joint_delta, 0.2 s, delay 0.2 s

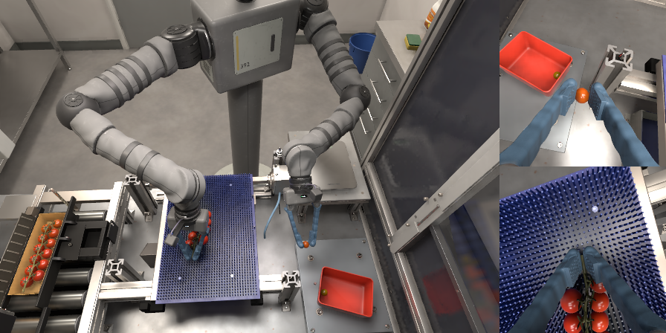R joints 98 69 -110 105 -134 84 51, 553 -458 182, 28 -19 -94, -56 -83 0, 3. L joints 67 2 -78 79 47 -79 -98, 678 -153 193, 70 -26 -66, -35 -94 0, 17. Camera 890 -452 1033, -51 27 -82, 47 88 0

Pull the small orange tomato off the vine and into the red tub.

R500500500500500500500497 L508523480330493753303493
